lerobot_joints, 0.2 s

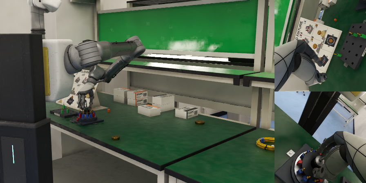R joints 90 39 -110 92 -42 63 66, 451 -44 91, -1 -2 -100, -93 36 0, 40, tips 14 22 134, 26 79 135, 6 79 135, -11 44 71. L joints 63 90 -91 137 11 -39 47, 559 302 180, 44 26 -86, -64 76 -9, 10, tips 15 -32 134, 17 -70 135, 7 -47 80, -11 -44 71. Torso joints 673. Base. Camera -1226 -861 515, 94 28 -18, 28 -96 0
{"right_j1.pos": 89.8, "right_j2.pos": 38.7, "right_j3.pos": -110.1, "right_j4.pos": 92.2, "right_j5.pos": -41.8, "right_j6.pos": 63.2, "right_j7.pos": 66.5, "right_grip.pos": 39, "right_thumb_x.pos": 14.0, "right_thumb_y.pos": 22.5, "right_thumb_z.pos": 133.8, "right_index_x.pos": 25.9, "right_index_y.pos": 79.2, "right_index_z.pos": 134.9, "right_middle_x.pos": 6.5, "right_middle_y.pos": 79.0, "right_middle_z.pos": 134.8, "right_ring_x.pos": -10.6, "right_ring_y.pos": 43.6, "right_ring_z.pos": 71.4, "left_j1.pos": 63.3, "left_j2.pos": 90.4, "left_j3.pos": -91.3, "left_j4.pos": 137.3, "left_j5.pos": 10.9, "left_j6.pos": -39.3, "left_j7.pos": 47.1, "left_grip.pos": 10, "left_thumb_x.pos": 15.4, "left_thumb_y.pos": -31.8, "left_thumb_z.pos": 134.4, "left_index_x.pos": 16.5, "left_index_y.pos": -69.9, "left_index_z.pos": 135.2, "left_middle_x.pos": 7.1, "left_middle_y.pos": -46.9, "left_middle_z.pos": 79.5, "left_ring_x.pos": -10.6, "left_ring_y.pos": -43.7, "left_ring_z.pos": 70.9, "t1.pos": 673.4, "forward.pos": 0.0, "left.pos": 0.0, "turn_left.pos": 0.0}

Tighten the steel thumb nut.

{"right_j1.pos": 92.5, "right_j2.pos": 30.9, "right_j3.pos": -110.3, "right_j4.pos": 87.0, "right_j5.pos": -47.8, "right_j6.pos": 76.9, "right_j7.pos": 49.3, "right_grip.pos": 39, "right_thumb_x.pos": 14.0, "right_thumb_y.pos": 22.5, "right_thumb_z.pos": 133.8, "right_index_x.pos": 26.0, "right_index_y.pos": 79.7, "right_index_z.pos": 135.3, "right_middle_x.pos": 6.5, "right_middle_y.pos": 79.0, "right_middle_z.pos": 134.8, "right_ring_x.pos": -10.6, "right_ring_y.pos": 43.6, "right_ring_z.pos": 71.5, "left_j1.pos": 63.2, "left_j2.pos": 90.4, "left_j3.pos": -91.2, "left_j4.pos": 137.3, "left_j5.pos": 10.7, "left_j6.pos": -39.3, "left_j7.pos": 47.2, "left_grip.pos": 10, "left_thumb_x.pos": 15.7, "left_thumb_y.pos": -31.8, "left_thumb_z.pos": 134.4, "left_index_x.pos": 16.2, "left_index_y.pos": -69.9, "left_index_z.pos": 135.1, "left_middle_x.pos": 7.1, "left_middle_y.pos": -47.0, "left_middle_z.pos": 79.8, "left_ring_x.pos": -10.6, "left_ring_y.pos": -43.7, "left_ring_z.pos": 71.0, "t1.pos": 674.0, "forward.pos": 0.0, "left.pos": 0.0, "turn_left.pos": 0.0}
